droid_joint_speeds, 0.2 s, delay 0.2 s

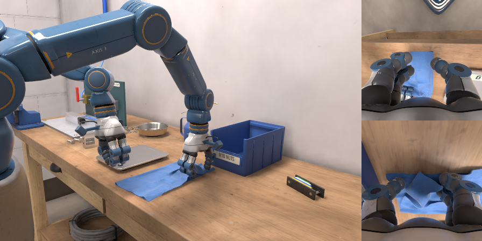R joints 48 49 3 75 -24 43 -164, 415 -561 25, 1 0 -100, -69 72 0, 58, tips 0 -41 116, 15 39 117, -15 39 117. L joints -31 82 39 74 -51 57 -50, 305 -318 95, -15 -15 -98, 69 69 -21, 30, tips 0 27 116, 15 -26 117, -15 -25 117. Torso joints 283. Camera -481 -541 385, 97 4 -23, 4 -100 0

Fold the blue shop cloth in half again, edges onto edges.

[-0.04, -0.20, -0.05, 0.44, -0.41, -0.52, 0.44, 0.58, 0.000, 0.017, 0.000, 0.000, -0.016, 0.000, 0.000, -0.016, 0.000, -0.01, 0.03, 0.00, -0.06, 0.01, 0.03, -0.03, 0.74, 0.000, 0.000, 0.000, 0.000, 0.000, 0.000, 0.000, 0.000, 0.000, 0.000]
